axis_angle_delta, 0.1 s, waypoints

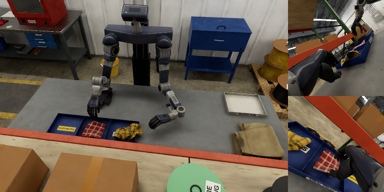R 553 -229 132, 21 0 -98, 98 -1 21, 40, tips 15 20 124, 21 74 125, 4 75 125, -13 75 122, -28 77 109. L 562 174 65, 41 -63 -66, -36 55 -75, 25, tips 15 -27 124, 21 -67 125, 4 -67 125, -13 -68 122, -28 -71 110. Base. Camera 1391 246 1183, -71 -11 -70, -13 99 -2

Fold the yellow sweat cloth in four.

right position: -0.1 0.0 -0.1; rotation: 0.72 -0.70 0.04 0.5; thumb: 0.0 0.0 0.0; index: 0.0 0.0 0.0; middle: 0.0 0.0 0.0; ring: 0.0 0.0 0.0; little: 0.0 0.0 0.0
left position: 2.1 -3.7 -1.6; rotation: -0.61 -0.45 -0.66 4.3; gripper: 2.7; thumb: 0.0 0.2 0.0; index: 0.0 0.1 0.0; middle: 0.0 -0.1 0.0; ring: 0.0 0.0 0.0; little: 0.0 -0.1 0.0
base: 0.0 0.0 0.0
